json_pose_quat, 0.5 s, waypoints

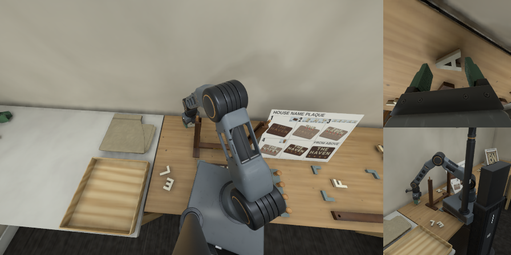R 430 318 790, 0 0 -100, 75 -66 0, 70. Base. Head 17 60. Camera 4 185 1497, 48 14 -87, 28 -96 0
{"arm": {"position": [0.430, 0.318, 0.790], "rotation": [0.000, -0.910, -0.414, 0.001], "gripper": 0.070}, "base": [0.000, 0.000, 0.000], "head": [0.288, 1.048]}

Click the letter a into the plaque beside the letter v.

{"arm": {"position": [0.432, 0.316, 0.772], "rotation": [0.000, -0.912, -0.410, 0.001]}}
